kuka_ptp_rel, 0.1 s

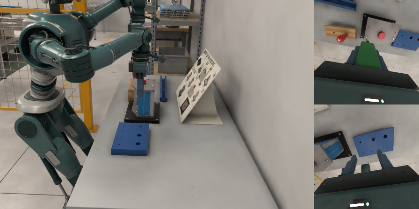R joints 90 55 -80 115 -86 99 59, 409 -229 1002, 0 0 -100, 0 -100 0, 60. L joints 124 28 -100 108 -60 88 75, 376 69 1102, 1 0 -100, -3 -100 0, 42. Torso joints 382. Base. Camera 474 -1288 1390, 0 92 -39, 100 1 4

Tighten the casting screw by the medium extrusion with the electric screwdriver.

L: GRIP(31.7)
